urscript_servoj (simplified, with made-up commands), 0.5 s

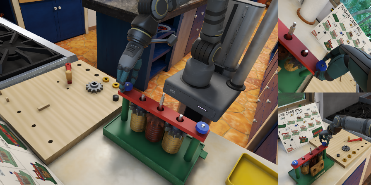R joints 4 6 -4 101 16 39 -26, 525 -18 164, -1 0 -100, 99 15 -1, 21, tips 13 16 104, 12 63 106, 6 36 62. Torso joints 532. Base. Camera 846 267 471, -63 -48 -61, -67 74 11
servoj([0.0659, 0.1001, -0.0678, 1.7625, 0.2848, 0.6791, -0.4459])
rq_move(190)
set_thumb([0.013, 0.016, 0.104])
set_index([0.012, 0.063, 0.106])
set_middle([0.006, 0.036, 0.062])
set_torso([0.532])
set_base([0.000, 0.000, 0.0000])

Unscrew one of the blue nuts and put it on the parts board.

servoj([-0.1386, 0.0935, -0.1069, 1.7727, -0.3929, 0.7222, 0.6784])
rq_move(191)
set_thumb([0.013, 0.016, 0.105])
set_index([0.012, 0.062, 0.106])
set_middle([0.005, 0.037, 0.061])
